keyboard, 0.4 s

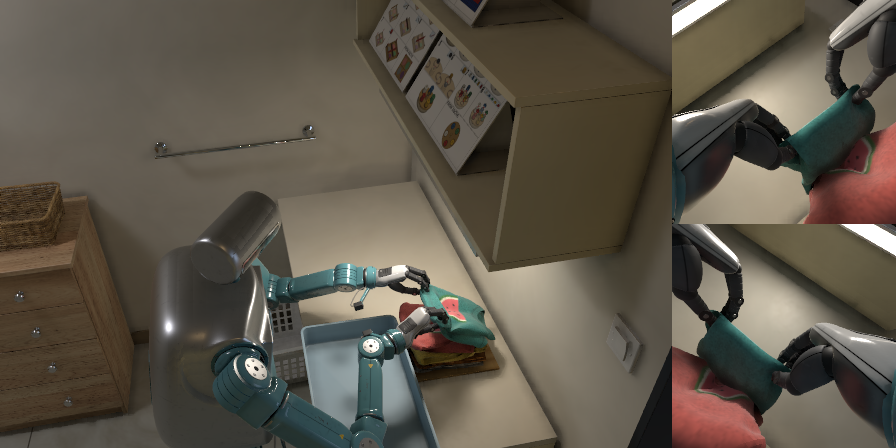R 235 1200 1153, 73 55 41, 49 -83 27, 6, tips 16 39 122, 21 60 125, 4 61 125. L 209 1199 1282, 83 55 -9, -55 83 5, 3, tips 17 -41 122, 22 -59 124, 4 -59 124. Base. Camera 1378, -2 60 80, 100 3 0

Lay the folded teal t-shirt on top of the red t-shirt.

R> a13 f12 s2 k1 j2 x6 middle 1 -1 0 L> a12 f11 s2 j1 x3
